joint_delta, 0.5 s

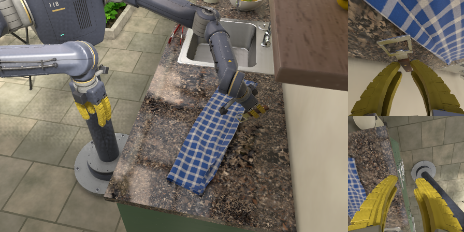R joints 106 32 -104 107 -107 97 -75, 553 -131 183, -1 0 -100, -89 -46 0, 43. L joints 80 31 -87 62 86 -118 -32, 777 431 68, 15 60 -78, -97 23 -1, 21. Camera 1191 -277 837, -55 40 -73, 59 81 0

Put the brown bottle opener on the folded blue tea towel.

R500499500500500500500499 L516592454632714321825495
